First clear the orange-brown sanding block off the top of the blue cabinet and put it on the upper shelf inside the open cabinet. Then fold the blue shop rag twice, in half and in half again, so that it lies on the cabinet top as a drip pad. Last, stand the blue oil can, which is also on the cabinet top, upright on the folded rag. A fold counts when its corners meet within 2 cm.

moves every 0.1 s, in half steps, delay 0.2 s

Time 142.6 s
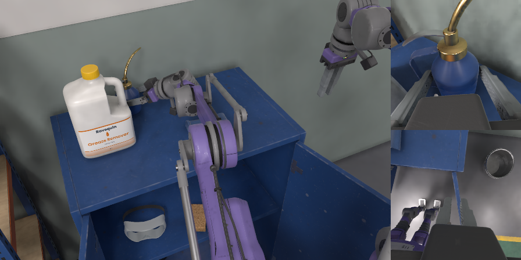C541 R584648456494599513591500541014e598573345 L436682506419545538542500591080e504627384

L483508508
L491506505
L498502502
L500500500
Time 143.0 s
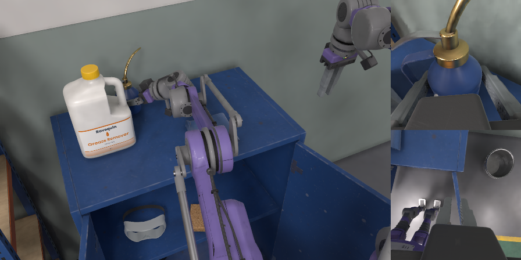C541 R584648456494599513591500541014e598573345 L432685508419545538542500591080e503632386

L500500500500500500480
hold
hold
L500500500
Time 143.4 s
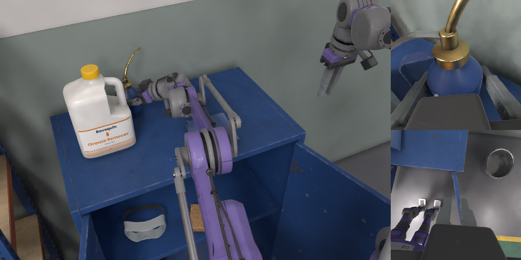C541 R584648456494599513591500541014e598573345 L432685508419545538542500591080e502632386

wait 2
L502492500
L504484498
L508474499
L510468499
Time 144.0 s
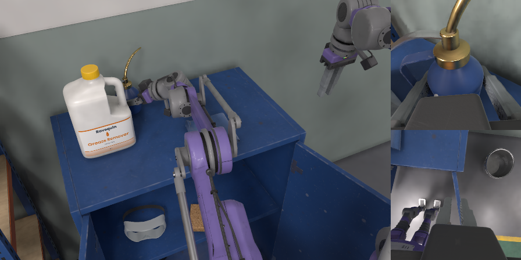C541 R584648456494599513591500541014e598573345 L432685508419546538542500591076e502632386

L510470499
L506478499
L502488498
hold
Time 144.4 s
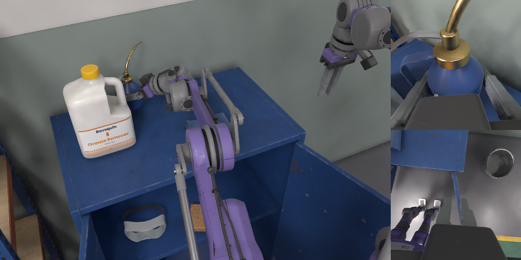C541 R584648456494599513591500541014e598573345 L434679508419546538542500591076e503629385

hold
L510496501
L522494501
L540490503
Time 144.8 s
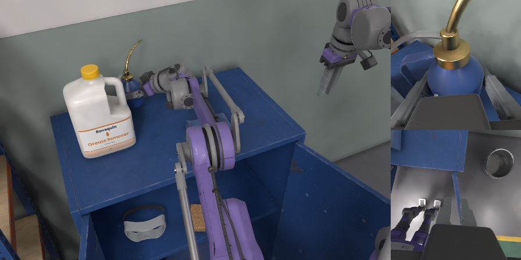C541 R584648456494599513591500541014e598573345 L434678508419546538542500591076e504628385

L554488502
L567488496
L572490486500502500500
L576492475500506500500
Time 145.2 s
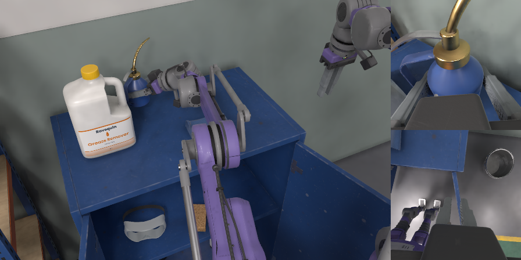C541 R584648456494599513591500541014e598573345 L444676509419546538542500591076e509625384

L577494463500506500500
L578496455500506500500
L580498451500508500500
L579500449500508500500
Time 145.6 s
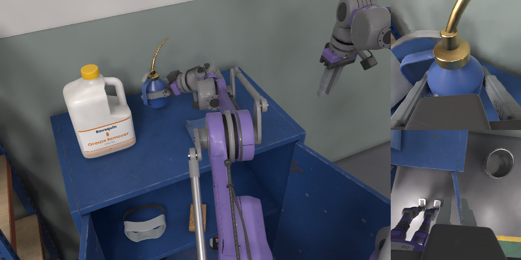C541 R584648456494599513591500541014e598573345 L458675504421545541546500589076e513615380

L579500447500508500500
L579498447500510500500
L581498449500510500500
L579500449498508500500
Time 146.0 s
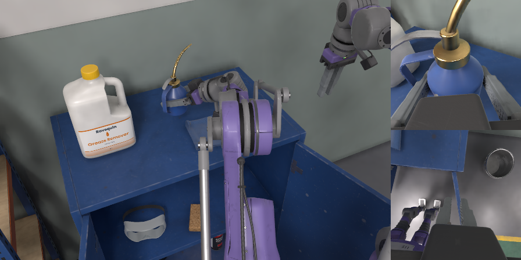C541 R584648456494599513591501541014e598573345 L478675491424545547552499585076e521601369

L576502451498506500500
L568510456500506500500
L557518462500504500500
L542524473500502500500
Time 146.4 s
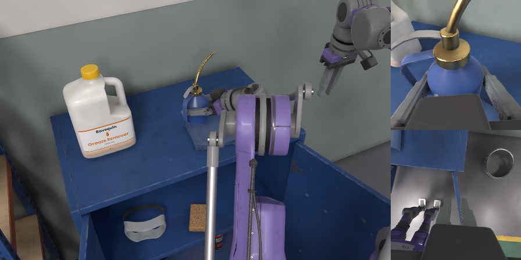C541 R584648456494599513591500541014e598573345 L493675481427545551557500582076e525596364

L528528483500502500500
L513528491
L506524497
L502516498
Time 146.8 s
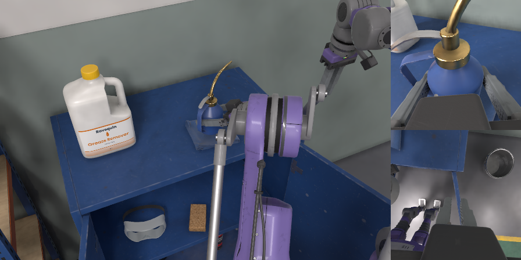C541 R584648456494599513591500541014e598573345 L503681475428545553559500581076e529596363

L502508500
hold
L500500500
hold
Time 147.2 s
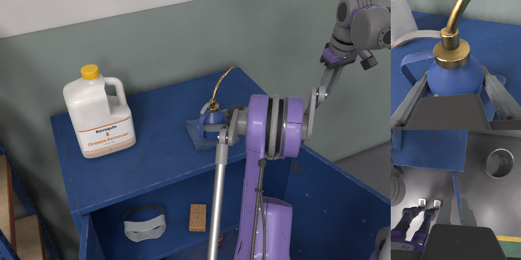C541 R584648456494599513591500541014e598573345 L503684474428545553559500581076e529597365

hold
L500500500500500500514
hold
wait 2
L502498496
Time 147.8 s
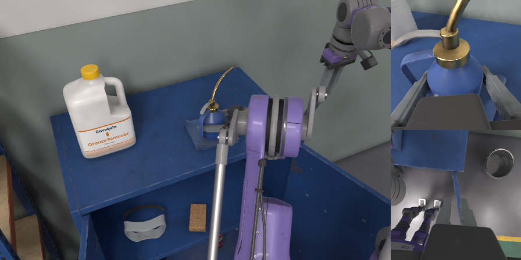C541 R584648456494599513591500541014e598573345 L503684474428545553559500581080e529597365

L509496493
L516492488
L520486484
L529480479
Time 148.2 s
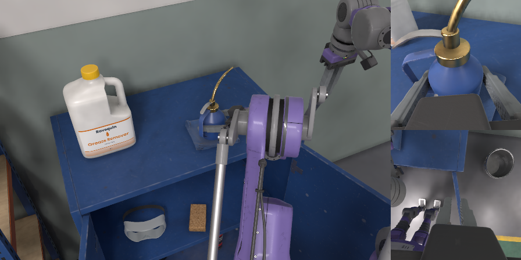C541 R584648456494599513591500541014e598573345 L504684474428545553559500581080e530596364

L535476474
L540468465498504498500
L542456455498508498500
L537444446496514498500
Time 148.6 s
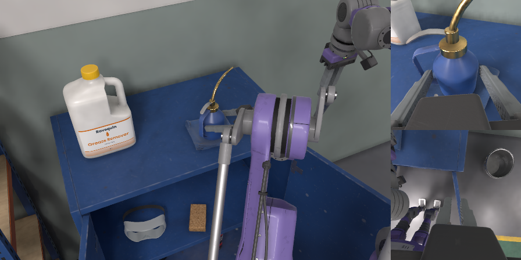C541 R584648456494599513591500541014e598573345 L510680469428545553559500581080e531593360

L531436439497518496500
L525440445497518496500
L517456460497514496500
L511474477498508498500
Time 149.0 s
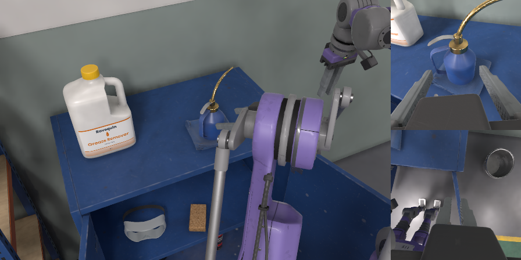C541 R584648456494599513591501541014e598573345 L519668458435548559567500574080e529582344

L505490493500504500500
hold
hold
hold
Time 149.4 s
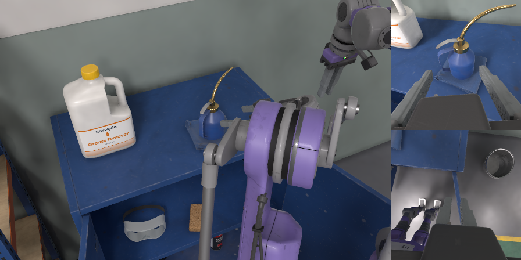C541 R584648456494599513591501541014e598573345 L521661452440550563572500569080e526578334

hold
hold
hold
hold
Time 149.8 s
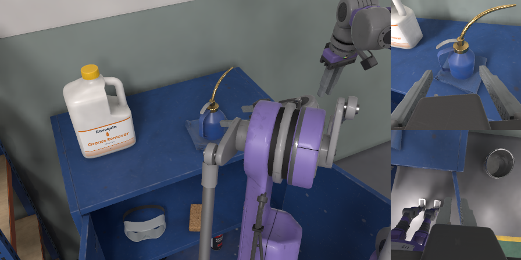C541 R584648456494599513591500541014e598573345 L521662452440550563572500569080e526578334

hold
hold
hold
hold
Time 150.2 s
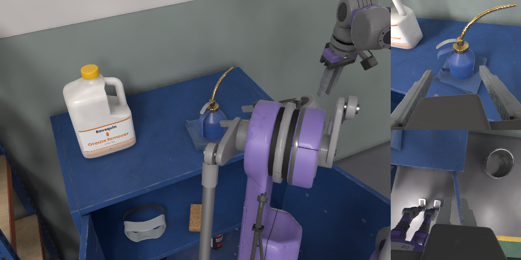C541 R584648456494599513591500541014e598573345 L521662452440550563572500569080e526578334

done
